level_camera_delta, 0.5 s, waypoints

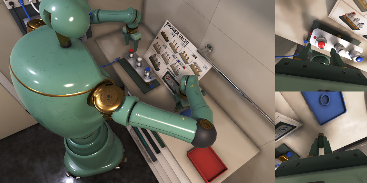R 271 861 479, 0 100 0, 23 0 -97, 15. L 5 794 854, 0 100 0, 70 0 -72, 64. Base. Camera 1762, 5 84 55, 100 -6 0

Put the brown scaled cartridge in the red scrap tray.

R583492335500538500485 L500500500500500500500 B500500500
